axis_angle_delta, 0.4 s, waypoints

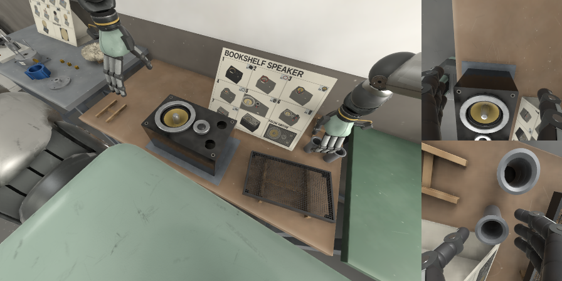R 599 -157 79, 0 0 -100, -91 -41 0, 64, tips 0 -42 145, 23 40 147, 0 40 147, -23 40 146. L 362 494 263, -1 0 -100, 100 6 -1, 126, tips 0 76 145, 23 -74 147, 0 -74 147, -23 -74 146. Base. Camera 113 37 588, 45 27 -85, 52 -85 0

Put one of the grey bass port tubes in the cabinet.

right position: 0.1 -0.1 -0.1; gripper: 5.6; thumb: 0.0 0.6 0.0; index: 0.0 -0.6 0.0; middle: 0.0 -0.6 0.0; ring: 0.0 -0.6 0.0
left position: 0.0 0.0 0.0; thumb: 0.0 0.0 0.0; index: 0.0 -0.1 0.0; middle: 0.0 0.0 0.0; ring: 0.0 0.0 0.0
base: 0.0 0.0 0.0
